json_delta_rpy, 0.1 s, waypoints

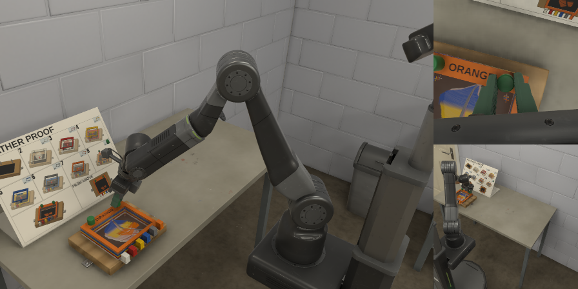R 579 256 85, 36 12 -93, 31 -95 0, 20. Base. Camera -179 876 863, 47 -72 -51, -82 -57 6

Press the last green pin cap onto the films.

{"arm": {"position": {"x": 0.1, "y": 0.1, "z": -7.1}, "rotation": {"roll": 0.0, "pitch": 0.0, "yaw": -0.1}, "grip": 0.00}, "base": {"forward": 0.1, "left": -0.3, "turn_left": 0.0}}
